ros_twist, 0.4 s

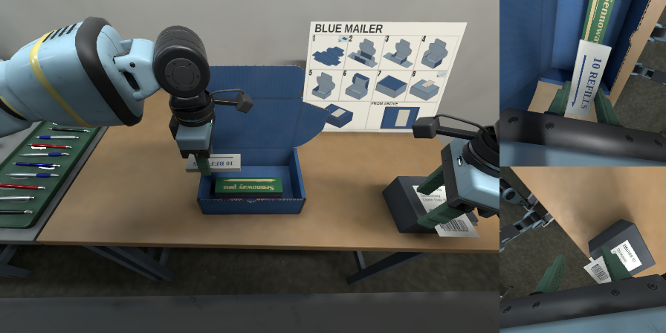R 351 -318 987, 0 0 -100, 90 -44 -1, 61. L 464 87 975, -1 0 -100, -100 0 1, 39. Base. Head -1 52. Camera 183 -1 1318, 61 -1 -79, -1 -100 0

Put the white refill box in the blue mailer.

right_twist: {linear: {x: 0.000, y: 0.000, z: 0.000}, angular: {x: 0.00, y: 0.00, z: 0.00}}
right_gripper: {position: 0.061}
left_twist: {linear: {x: -0.005, y: -0.173, z: -0.031}, angular: {x: 0.00, y: 0.01, z: -0.01}}
left_gripper: {position: 0.026}
cmd_vel: {linear: {x: 0.000, y: 0.000}, angular: {z: 0.000}}
head: {pan: 0.00, tilt: 0.00}
